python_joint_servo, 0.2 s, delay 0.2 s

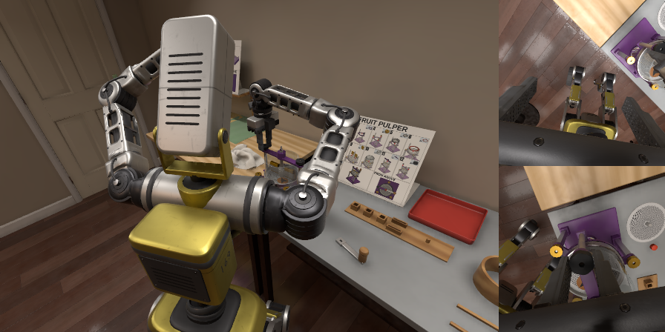R joints 104 16 -83 83 -78 102 -167, 449 -27 264, 0 0 -100, 84 -54 0, 29. L joints 132 33 -87 86 -54 116 -117, 376 150 437, 0 0 -100, 0 -100 0, 110. Torso joints 362. Base. Camera -339 -269 704, 78 31 -54, 31 -95 -10
right.servo_j([1.811, 0.274, -1.443, 1.454, -1.360, 1.783, -2.923])
right.gripper.move(0.029)
left.servo_j([2.297, 0.577, -1.520, 1.504, -0.943, 2.022, -2.048])
left.gripper.move(0.110)
torso.move(0.362)
base.move(0.000, 0.000, 0.000)

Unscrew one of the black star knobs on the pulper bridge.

right.servo_j([1.817, 0.275, -1.447, 1.454, -1.356, 1.780, -2.810])
right.gripper.move(0.044)
